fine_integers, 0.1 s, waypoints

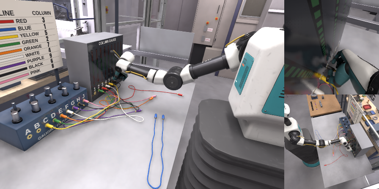R 687 -391 57, 47 23 -85, 5 -97 -24, 11, tips 17 28 107, 17 65 107, 7 43 67, -10 41 59, -22 41 53. Base. Camera 244 512 515, 22 -85 -48, -95 -30 8
68732,-39132,5661,-28053,146,-7156,1085,1737,2849,10713,1748,6527,10746,651,4339,6681,-1033,4125,5870,-2195,4051,5329,0,0,0

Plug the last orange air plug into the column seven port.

66667,-39449,6740,-27866,-2087,-6691,1140,1741,2851,10677,1779,6551,10763,651,4339,7281,-1038,4018,6342,-2195,3951,5629,-6,2,-4
